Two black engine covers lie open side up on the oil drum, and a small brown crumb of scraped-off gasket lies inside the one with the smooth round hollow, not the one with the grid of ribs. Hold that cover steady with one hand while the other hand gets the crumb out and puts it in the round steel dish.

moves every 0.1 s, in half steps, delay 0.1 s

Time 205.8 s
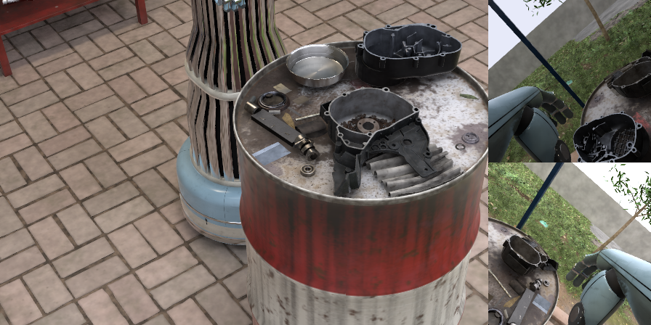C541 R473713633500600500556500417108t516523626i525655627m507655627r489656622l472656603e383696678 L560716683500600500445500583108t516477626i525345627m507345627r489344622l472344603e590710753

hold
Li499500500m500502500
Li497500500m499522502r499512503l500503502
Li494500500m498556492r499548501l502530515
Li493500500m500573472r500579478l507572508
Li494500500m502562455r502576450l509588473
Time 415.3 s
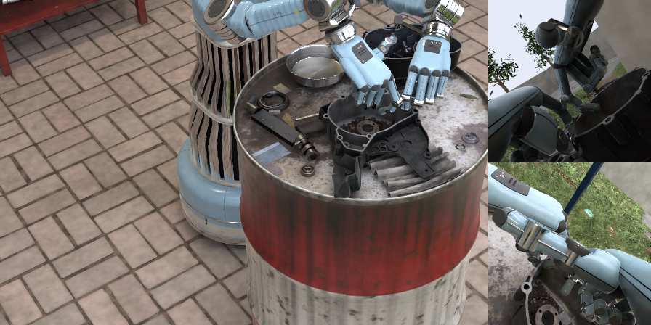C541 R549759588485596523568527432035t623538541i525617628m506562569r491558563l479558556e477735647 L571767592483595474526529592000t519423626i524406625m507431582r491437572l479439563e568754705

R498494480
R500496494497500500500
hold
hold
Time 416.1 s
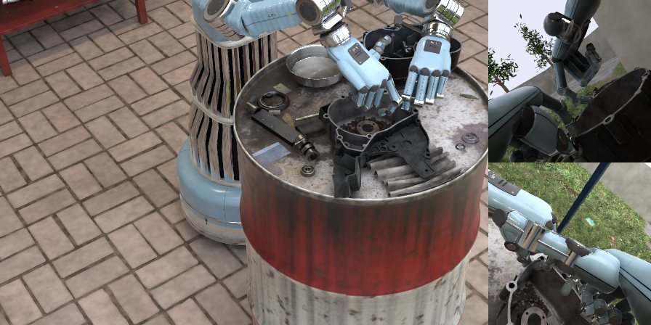C541 R548759587488598518576520439035t623538541i525617628m506562569r491558563l479558556e472740644 L571767592483595474526529592000t519423626i524406625m507431582r491437572l479439563e568754705

R494508524494478484500
R493510522494478484500
R496516520495478486500
R500522518498476489500
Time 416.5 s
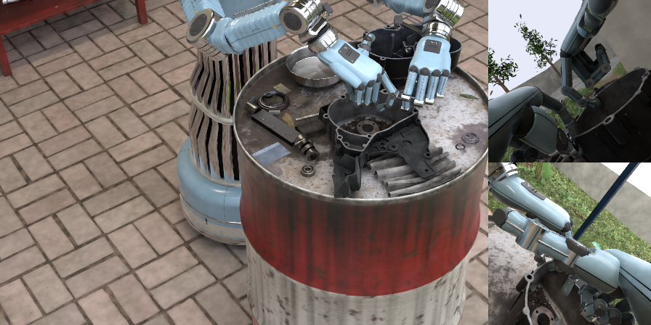C541 R547762591497599510587508451035t623538541i525617628m506562569r491558563l479558556e462750642 L571767592483595474526529592000t519423626i524406625m507431582r491437572l479439563e568754705

R506528516499474490500
R511534515501474489500
R509542513500476492500
R509546513500480494500
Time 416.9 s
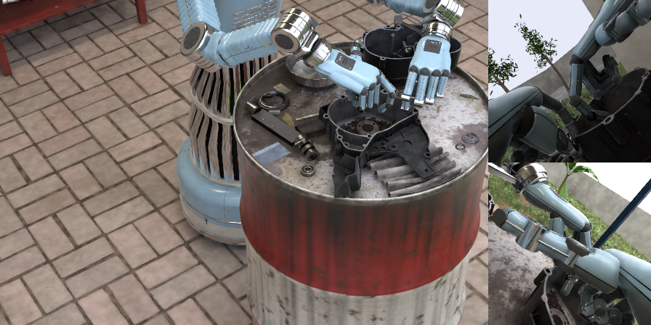C541 R549768594503600509595500469035t623538541i525617628m506562569r491558563l479558556e461757643 L571767592483595474526529592000t519423626i524406625m507431582r491437572l479439563e568754705

R508542512
R504536507501498499500
R501524504
R500512503
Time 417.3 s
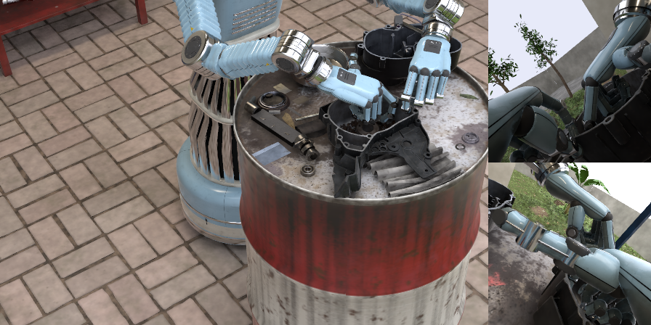C541 R550777596504599510597498475035t623538541i525617628m506562569r491558563l479558556e461762644 L571767592483595474526529592000t519423626i524406625m507431582r491437572l479439563e568754705

R500506503
R500504500
R500502500
Ri500501500
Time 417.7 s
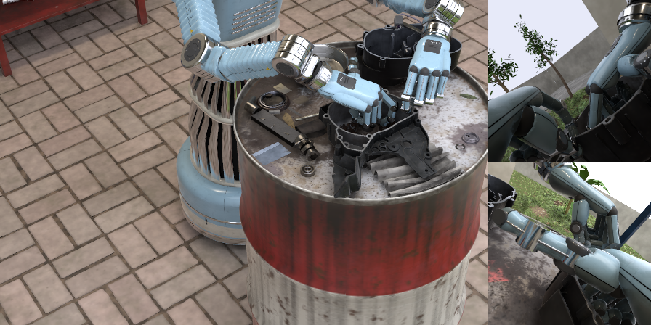C541 R550779596505599510597498475035t623538541i525617627m506562569r491558563l479558556e460762644 L571767592483595474526529592000t519423626i524406625m507431582r491437572l479439563e568754705

R497502500i500502500
R496502501i501503500
R494502500
R494500500
Ri500499500
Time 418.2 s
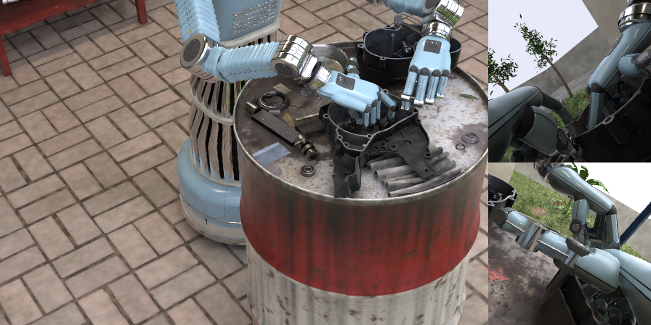C541 R550779596505599510597498475036t623538541i526620627m506562569r491558563l479558556e460763644 L571767592483595474526529592000t519423626i524406625m507431582r491437572l479439563e568754705

R496500501i499496500
Ri498494500
R497500500i498493500
R497500500i499497501
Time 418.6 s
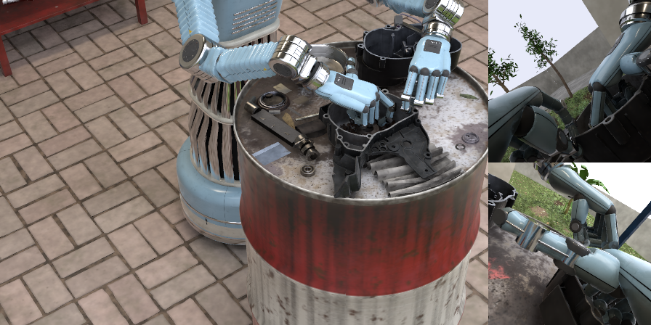C541 R549779596505599510597498475035t623538541i524616627m506562569r491558563l479558556e459763644 L571767592483595474526529592000t519423626i524406625m507431582r491437572l479439563e568754705

R496500501i500500501
Ri501504501
Ri502506500
Ri503508500
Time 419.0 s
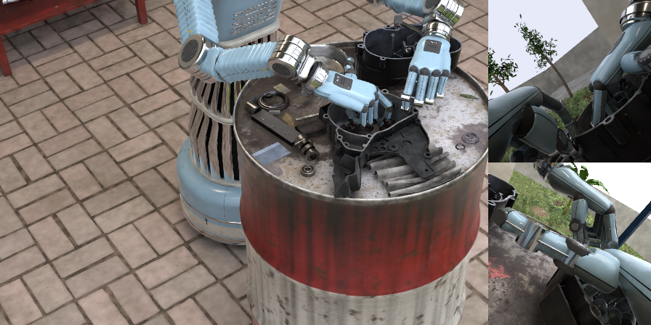C541 R548779596505599510597498475035t623538541i524616628m506562569r491558563l479558556e459763644 L571767592483595474526529592000t519423626i524406625m507431582r491437572l479439563e568754705

R500500500i502505499
R500494500i500501499
R502474496500506503500i499497499
R502452493500512506500i498495500
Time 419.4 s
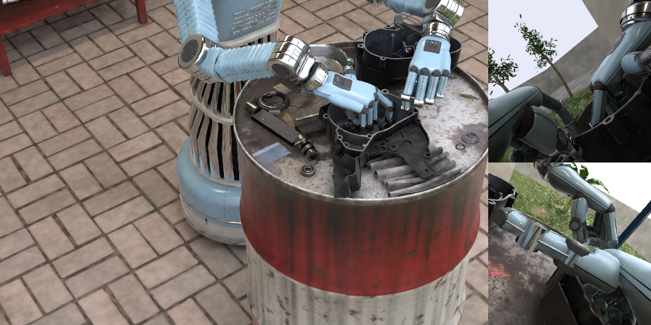C541 R548778596504599510597499475037t623538541i526621627m506562569r491558563l479558556e459762643 L571767592483595474526529592000t519423626i524406625m507431582r491437572l479439563e568754705

R499440490500520508500e506452492
R496444490501526510500i500499501
R496456487504528513500
R499468484505526514500
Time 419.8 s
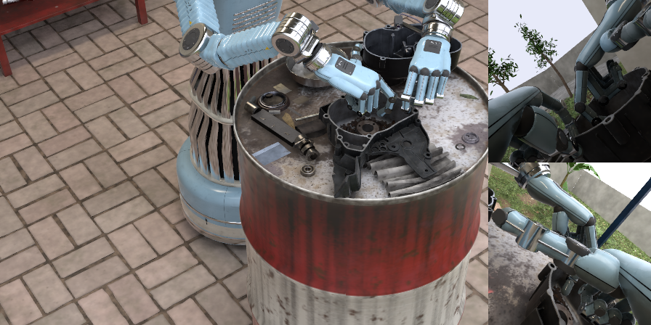C541 R548766594499599511591505459035t623538541i525617627m506562569r491558563l479558556e462752642 L571767592483595474526529592000t519423626i524406625m507431582r491437572l479439563e568754705

R501476483505526514500
R500480482505526514500
R500480482505524514500
R502480482504524513500
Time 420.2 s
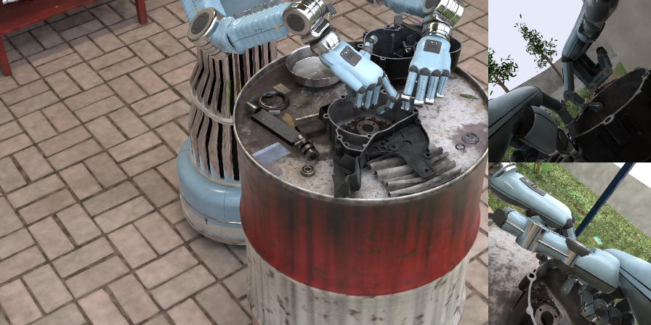C541 R547762590491598517580517443035t623538541i525617628m506562569r491558563l479558556e469742644 L571767592483595474526529592000t519423626i524406625m507431582r491437572l479439563e568754705

R505484479504520513500
R506488476504512510500
R505492485503506506500
hold
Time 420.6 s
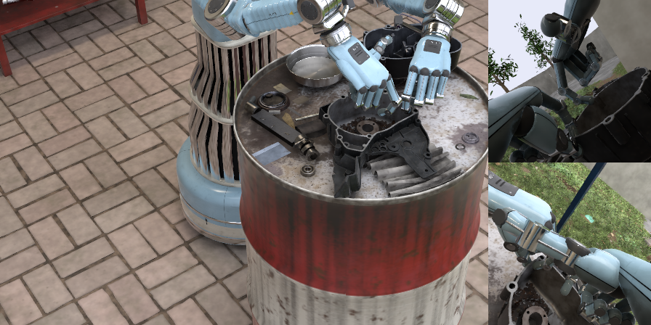C541 R548758585485596523570527434035t623538541i525617628m506562569r491558563l479558556e480732648 L572767592483595474526529592000t519423626i524406625m507431582r491437572l479439563e568754705

hold
hold
Rt499498509i500491500m499501507r499501507l501501506
Rt499507512i502490500
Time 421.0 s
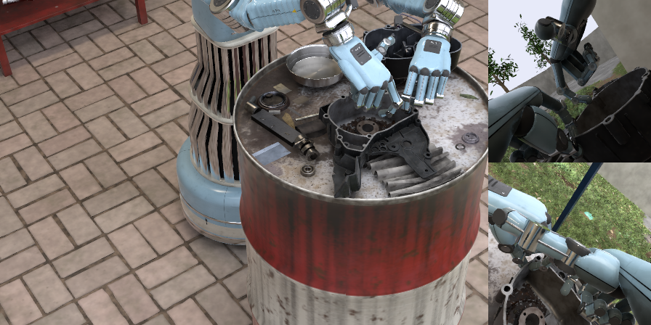C541 R548758585485596522570526434035t623538541i525617628m506562569r491558564l479558556e480732648 L571767592483595474526529592000t519423626i524406625m507431582r491437572l479439563e568754705

Rt499506511i501490500m499501507r499501507l501501506
Rt498513513i500491500m500502507r499502507l501501506
Rt497514513i499491500m500502508r500501506l501502506
Rt496514512i499491499m500502507r500500505l501502506
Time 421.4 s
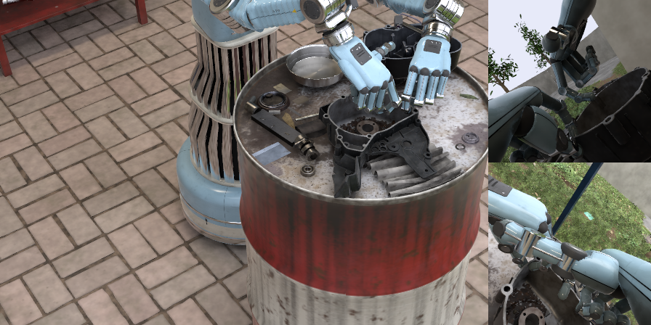C541 R548758585485596522570526434021t622546556i526604628m505564579r490560574l479558565e480732648 L571767592483595474526529592000t519423626i524406625m507431582r491437572l479439563e568754705

Rt495514512m500501506r500499504l501501505
Rt494514511m500500505l501500504
Rt493514510m500499504r500499502
Rt493512509
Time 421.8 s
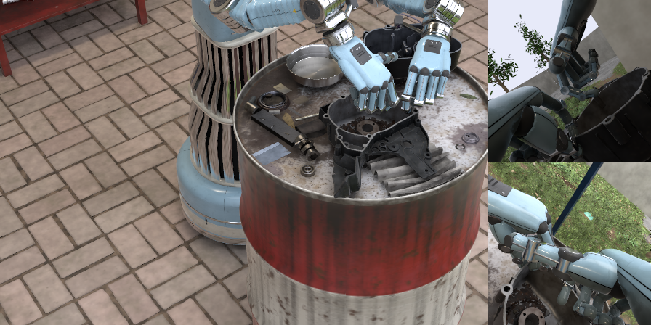C541 R548758585485596522570526434001t615564572i525597627m505565587r490560579l479559571e480732648 L571767592483595474526529592000t519423626i524406625m507431582r491437572l479439563e568754705

Rt494506508
Rt494504508
Rt492510507
Rt494503507
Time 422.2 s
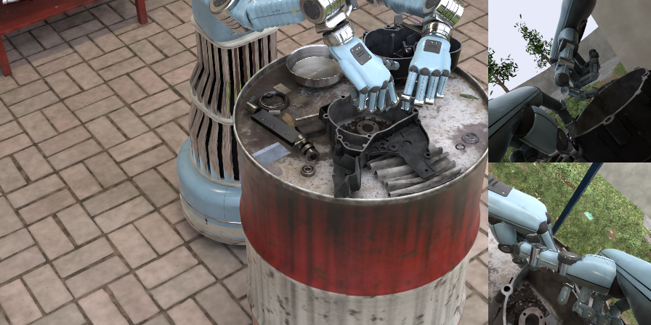C541 R548758585485596522570526434000t606575583i525597627m505564588r490559580l480559571e480732648 L571767592483595474526529592000t519423626i524406625m507431582r491437572l479439563e568754705

Rt495500507
Rt497494506
Rt496495506
Rt496496506
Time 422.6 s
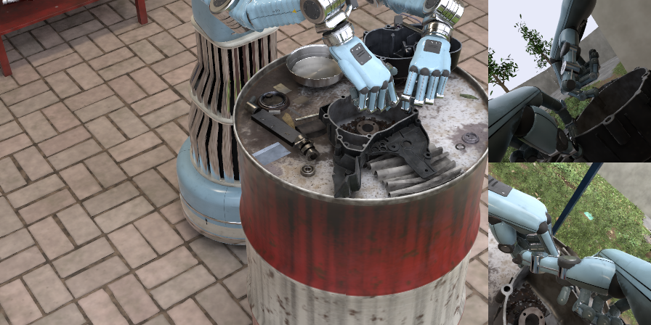C541 R548758585485596522570526434000t601574590i525597627m505564588r490559580l480559571e480732648 L571767592483595474526529592000t519423626i524406625m507431582r491437572l479439563e568754705

Rt495500506
Rt494502506
Rt495499506
Rt495498506
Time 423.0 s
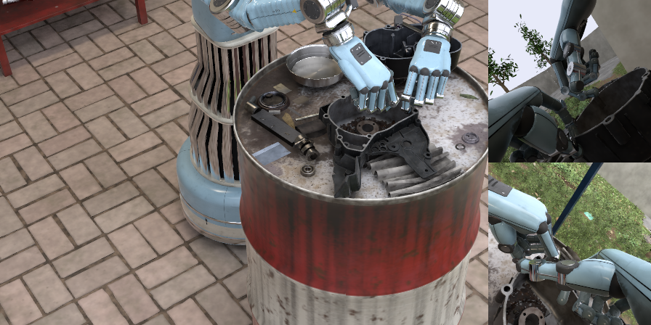C541 R548758585485596522570526434000t595573598i525597627m505564588r490559580l480559571e480732648 L571767592483595474526529592000t519423626i524406625m507431582r491437572l479439563e568754705

Rt494499506
Rt494499505
Rt494499505
Rt492509503
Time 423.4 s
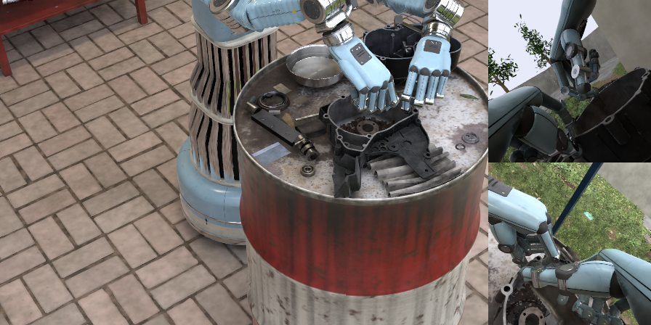C541 R548758585485596522570526434000t588571605i525597627m505564588r490559580l480559571e480732648 L571767592483595474526529592000t519423626i524406625m507431582r491437572l479439563e568754705

Rt494498505
Rt494498505
Rt494496505
Rt493500504
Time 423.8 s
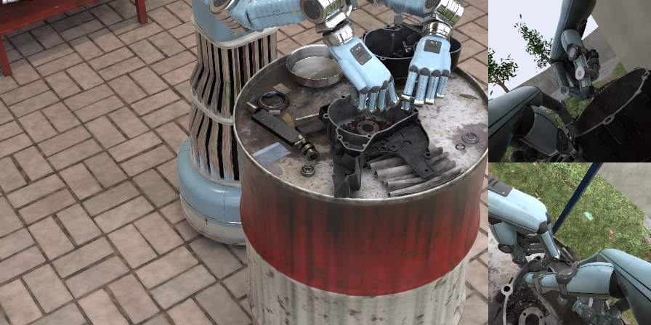C541 R548758585485596522570526434000t580571611i525597627m505564588r490559580l480559571e480732648 L571767592483595474526529592000t519423626i524406625m507431582r491437572l479439563e568754705

Rt493501504
Rt493501504
Rt493499504
Rt493498504
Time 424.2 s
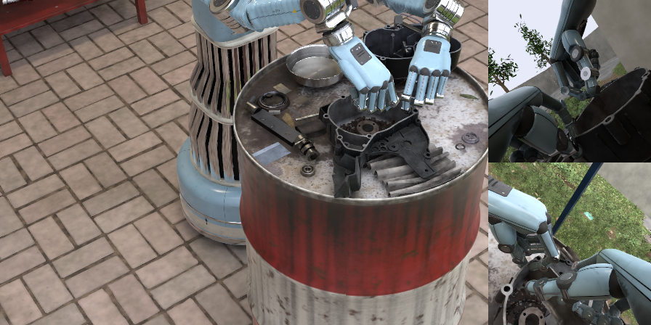C541 R548758585485596522570526434000t571572616i525597627m505564588r490559580l479559571e480732648 L571767592483595474526529592000t519423626i524406625m507431582r491437572l479439563e568754705

Rt493499503
Rt492503502
Rt492502502
Rt493501503
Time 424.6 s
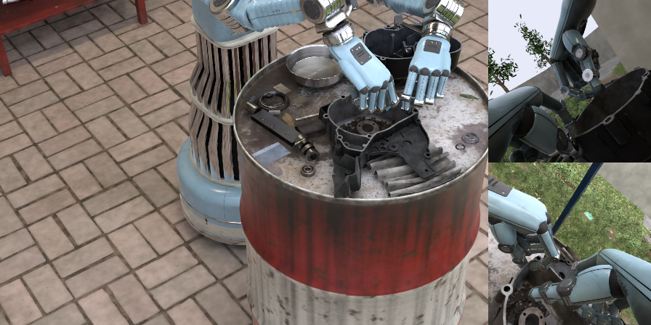C541 R548758585485596522570526434000t562572620i525597627m505564588r490559580l479559571e480732648 L571767592483595474526529592000t519423626i524406625m507431582r491437572l479439563e568754705

Rt493499503
Rt493500503
Rt492500502
Rt492500502
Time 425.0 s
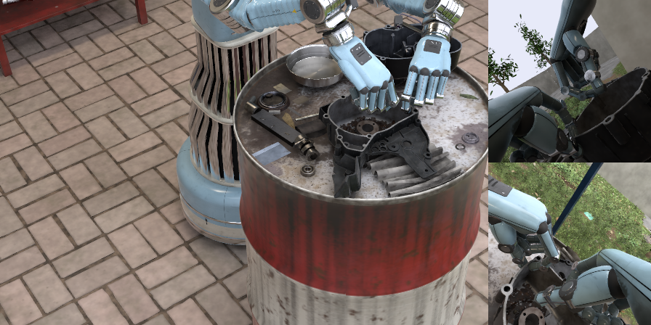C541 R548758585485596522570526434000t553572624i525597627m505564588r490559580l479559571e480732648 L571767592483595474526529592000t519423626i524406625m507431582r491437572l479439563e568754705

Rt492500502
Rt492500502
Rt492501501
Rt492501501
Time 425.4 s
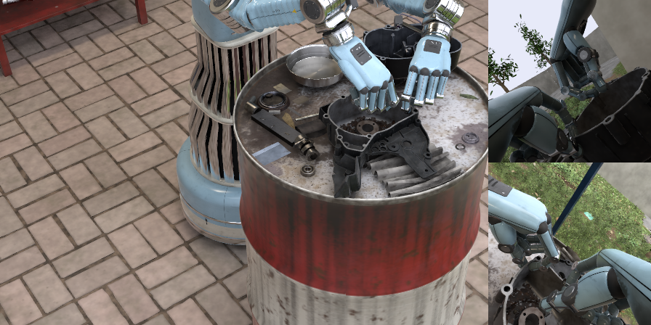C541 R548758585485596522570526434000t543572626i525597627m505564588r490559580l479559571e480732648 L571767592483595474526529592000t519423626i524406625m507431582r491437572l479439563e568754705

Rt492501501
Rt492500501
Rt492501500
Rt492501500
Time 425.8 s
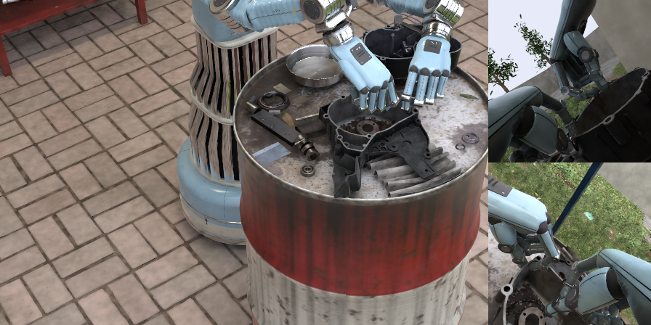C541 R548758585485596522570526434000t533573627i525597627m505564588r490559580l479559571e480732648 L571767592483595474526529592000t519423626i524406625m507431582r491437572l479439563e568754705

Rt492501500
Rt494500500i499497499
hold
Ri499498499
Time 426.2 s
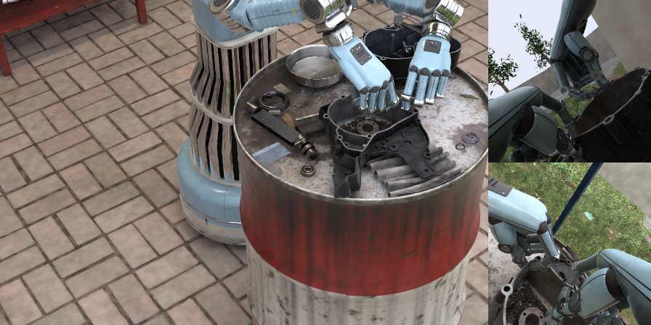C541 R548758585485596522570526434000t524574627i525596626m505564588r490559580l479559571e480732648 L571767592483595474526529592000t519423626i524406625m507431582r491437572l479439563e568754705

hold
hold
hold
hold
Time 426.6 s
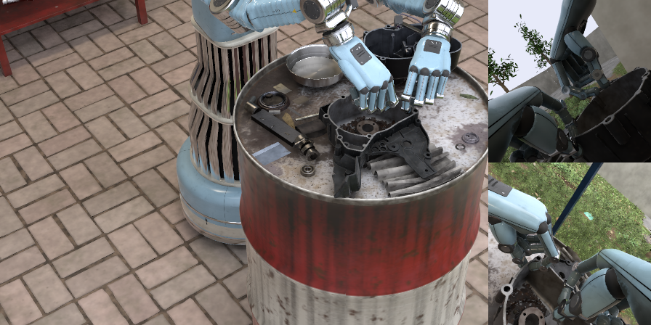C541 R548758585485596522570526434000t523573627i524594625m505564588r490559580l479559571e480732648 L571767592483595474526529592000t519423626i524406625m507431582r491437572l479439563e568754705

hold
hold
hold
Rt500497501i500498499
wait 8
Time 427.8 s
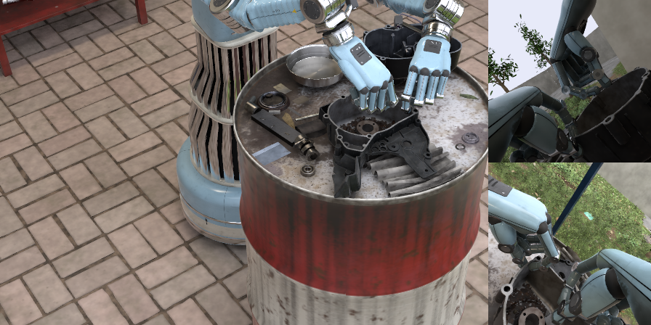C541 R548758585485596522570526434000t523571628i524593625m505564588r490559580l479559571e480732648 L571767592483595474526529592000t519423626i524406625m507431582r491437572l479439563e568754705

R509508516500510497500
R518520532502518493500
R521538535502522493500
R521550529504522496500
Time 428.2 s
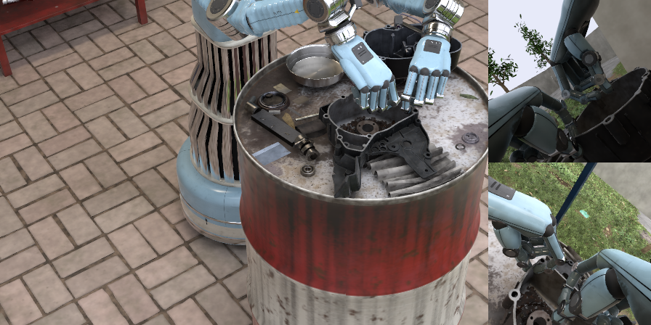C541 R551761589490597523565524428000t523571628i524593625m505564588r490559580l479559571e475741645 L572767592483595474526529592000t519423626i524406625m507431582r491437572l479439563e568754705

R517562522506516500500
R512566513504508502500
R505556506
R504538504501500501500
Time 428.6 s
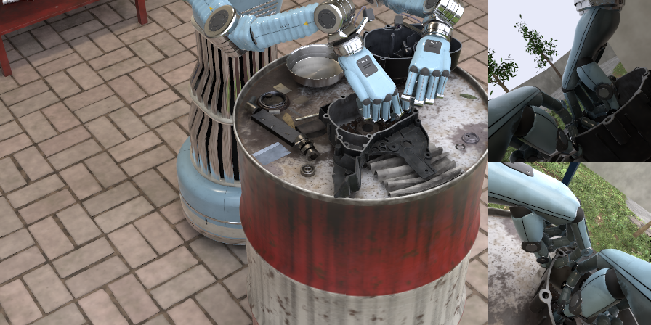C541 R555775593493596527557526422000t523571628i524593625m505564588r490559580l479559571e475749645 L571767592483595474526529592000t519423626i524406625m507431582r491437572l479439563e568754705

R501518504
hold
R497500500
hold
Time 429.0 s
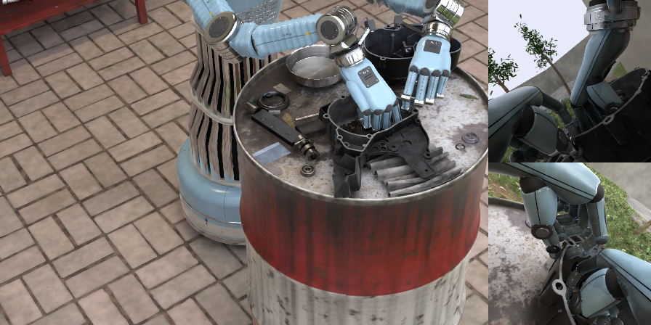C541 R555779594492596527557527422000t523571628i524593625m505564588r490559580l479559571e475751645 L571767592483595474526529592000t519423626i524406625m507431582r491437572l479439563e568754705

hold
R501500501
R501502501
R499504501
R499504501
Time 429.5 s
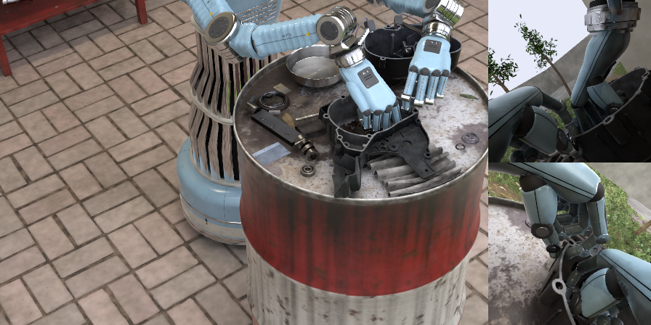C541 R555779594492596527557527422000t523571628i524593625m505564588r490559580l479559571e475751645 L572767592483595474526529592000t519423626i524406625m507431582r491437572l479439563e568754705

R499504501
hold
R499502501
hold
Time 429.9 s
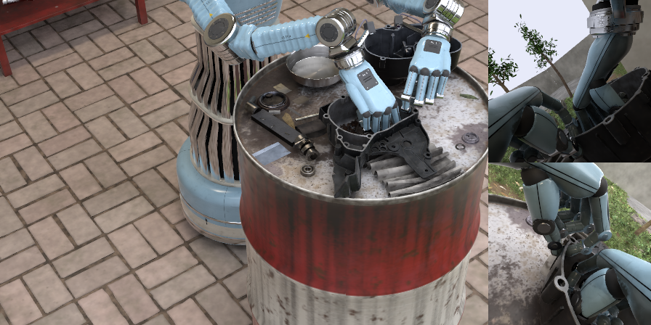C541 R555780594492596527557527422000t523571628i524593625m505564588r490559580l479559571e474752645 L571767592483595474526529592000t519423626i524406625m507431582r491437572l479439563e568754705

hold
R501500501503500503500t500498501
Rt500496501
R501500501503500500500t499495501i500499500
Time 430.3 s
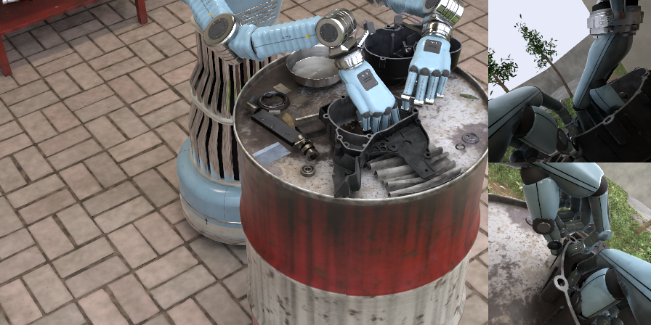C541 R555780594491595528557529423000t523570628i524592625m505564588r490559580l479559571e476751646 L572767592483595474526529592000t519423626i524406625m507431582r491437572l479439563e568754705

Rt500497500
Rt500497500i499500499
Rt501497500m500500501
Rt502497501
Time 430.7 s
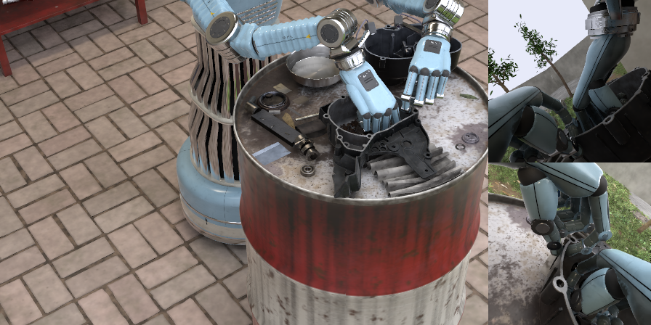C541 R555780594491595529557529423000t522568628i524591624m505564588r490559580l479559571e476751646 L571767592483595474526529592000t519423626i524406625m507431582r491437572l479439563e568754705

R500498503499498499500t503497501i500502501m501501502
R500498503497496497500
Rt501497500i502501501m500500499
Rt500497500i502501501
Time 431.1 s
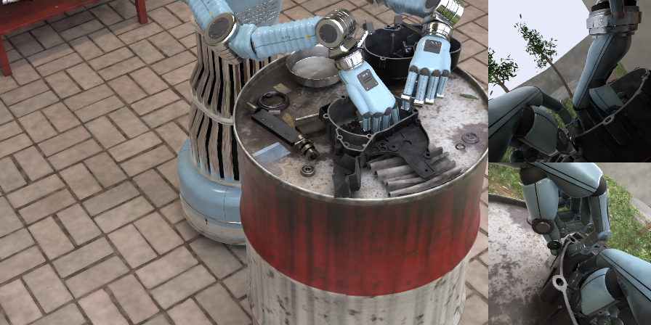C541 R554780594492596528559527424000t523567629i524592625m506565590r490559580l479559571e474751645 L571767592483595475526529592000t519423626i524406625m507431582r491437572l479439563e568754705

Ri501500500m499499498
Rt499497500
Ri499499499m500500501
R501496501t500497500
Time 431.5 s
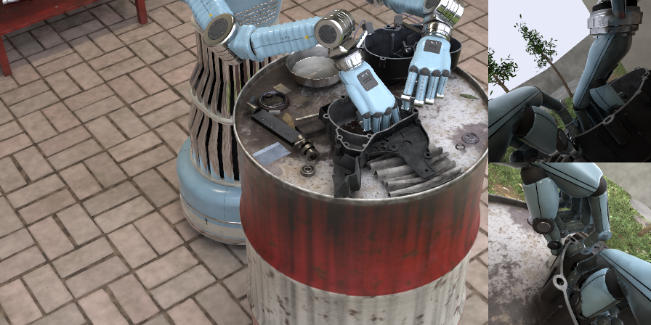C541 R555780594492596528559527424000t522567628i524592625m505564588r490559580l479559571e474752645 L572767592483595474526529592000t519423626i524406625m507431582r491437572l479439563e568754705

R501492501499502501500t501497500i499499500
R501488501499504501500t502496500
R500488503500504500500t503496501i500501501
R497494500t501502500
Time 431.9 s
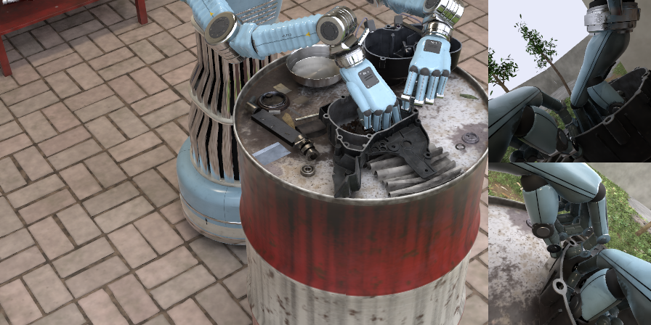C541 R555778594492596528557527422000t523563628i524592625m505564589r490559580l479559571e475750645 L572767592483595474526529592000t519423626i524406625m507431582r491437572l479439563e568754705

R500500500500500500500t499505500
R501500501t499507499
Rt499506499
hold
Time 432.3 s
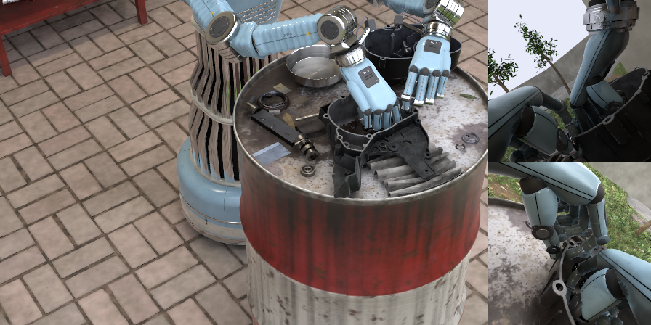C541 R555778594492596528557527423000t523569628i524592625m505564589r490559580l479559571e475750646 L572767592483595474526529592000t519423626i524406625m507431582r491437572l479439563e568754705

Rt500502500
hold
R499500501
R499502501
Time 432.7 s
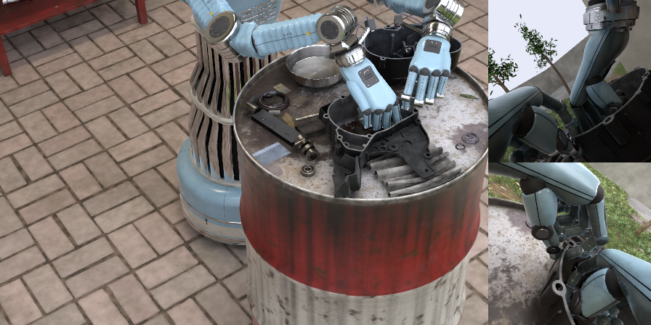C541 R555779594492596528557527422000t523571628i524592625m505564589r490559580l479559571e475750645 L571767592483595474526529592000t519423626i524406625m507431582r491437572l479439563e568754705

R497504500
R497504500501500501500
hold
hold
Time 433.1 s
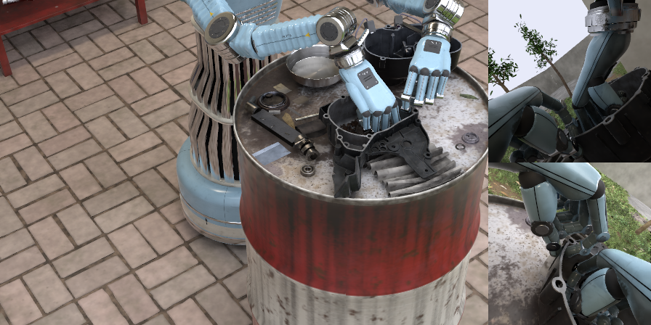C541 R554779594491596528557528423000t523571628i524592625m505564589r490559580l479559571e475751645 L572767592483595474526529592000t519423626i524406625m507431582r491437572l479439563e568754705

hold
R500500500
R500502500
R501502501t500499500
R501502501
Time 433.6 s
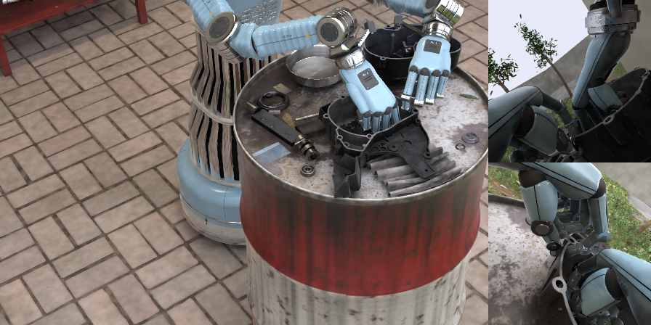C541 R555780594491595528557528423000t523571628i524592625m505564589r490559580l479559571e475751646 L571767592483595474526529592000t519423626i524406625m507431582r491437572l479439563e568754705

hold
R499500501t500498500i500500499
R499500501
Rt500497500i500499499
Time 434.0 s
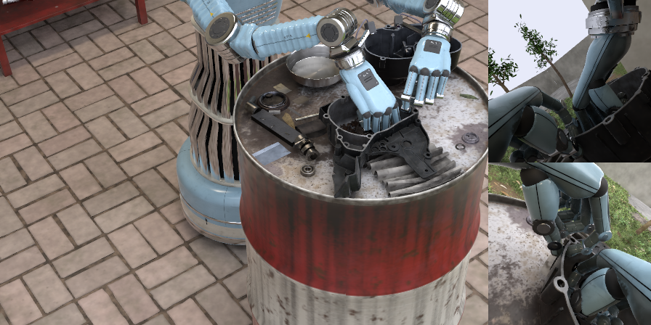C541 R555780594491596528557528423000t522569628i524592624m505564589r490559580l479559571e475751646 L571767592483595474526529592000t519423626i524406625m507431582r491437572l479439563e568754705

hold
Rt501497501i501500500
Ri501501501m500501499
hold
